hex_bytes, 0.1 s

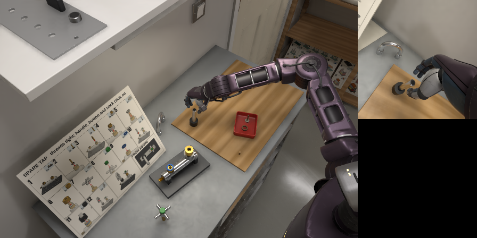R 49 852 703, 0 100 0, -71 0 70, 34, tips 13 16 105, 20 63 105, 5 63 105, -8 33 55, -18 32 50. Base. Camera 965, -1 79 61, 100 1 0

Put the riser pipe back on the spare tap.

802802899800800800A368008148008007E47F98007EF7FA7F38007F8800800800800800800
